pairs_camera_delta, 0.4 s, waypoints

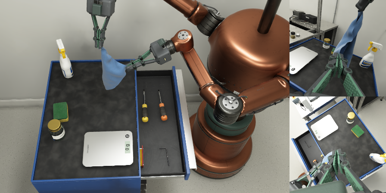R -183 -215 1241, -12 84 52, -97 -22 13, 2. L -66 -132 1362, -90 43 3, -34 -76 56, 1. Camera 1369, 2 -59 -81

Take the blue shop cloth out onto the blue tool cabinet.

R: position x=-65 y=-56 z=+134 rotation rx=+8.7 ry=-4.2 rz=-8.0 grip=-2 | L: position x=-7 y=-118 z=+51 rotation rx=+5.5 ry=+28.3 rz=-5.9 grip=-1
